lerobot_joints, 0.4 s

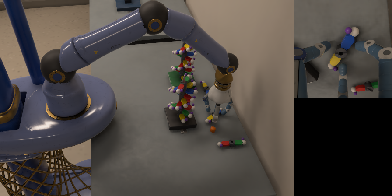R joints 1 57 0 75 0 48 53, 624 -16 802, -1 0 -100, 58 -82 0, 52, tips 0 -34 147, 30 17 147, -30 17 146. Torso joints 535. Base. Camera 229 -787 1675, 11 72 -69, 99 -15 0
{"j1.pos": 1.4, "j2.pos": 57.4, "j3.pos": -0.3, "j4.pos": 75.2, "j5.pos": 0.4, "j6.pos": 47.8, "j7.pos": 52.9, "grip.pos": 37, "thumb_x.pos": 0.0, "thumb_y.pos": -34.1, "thumb_z.pos": 146.7, "index_x.pos": 29.5, "index_y.pos": 16.9, "index_z.pos": 146.5, "middle_x.pos": -29.8, "middle_y.pos": 17.2, "middle_z.pos": 146.3, "t1.pos": 535.0, "forward.pos": 0.0, "left.pos": 0.0, "turn_left.pos": 0.0}

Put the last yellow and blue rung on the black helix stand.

{"j1.pos": 1.5, "j2.pos": 58.0, "j3.pos": -0.3, "j4.pos": 75.3, "j5.pos": 0.4, "j6.pos": 46.9, "j7.pos": 52.8, "grip.pos": 37, "thumb_x.pos": 0.0, "thumb_y.pos": -33.3, "thumb_z.pos": 146.6, "index_x.pos": 29.7, "index_y.pos": 16.9, "index_z.pos": 146.5, "middle_x.pos": -30.0, "middle_y.pos": 17.1, "middle_z.pos": 146.2, "t1.pos": 535.0, "forward.pos": 0.1, "left.pos": 0.0, "turn_left.pos": 0.0}
